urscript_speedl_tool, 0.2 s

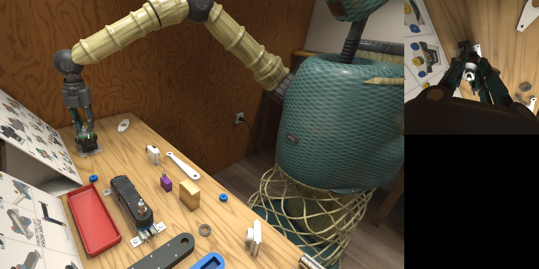R -431 389 725, 0 100 1, 98 0 18, 27. Base. Camera 485, 2 49 87, 100 -4 0

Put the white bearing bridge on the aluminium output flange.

speedl(in_tool([0.001, 0.002, -0.016, 0.00, 0.00, 0.00]), a=5)
rq_move(179)
set_base([0.000, 0.000, 0.00])
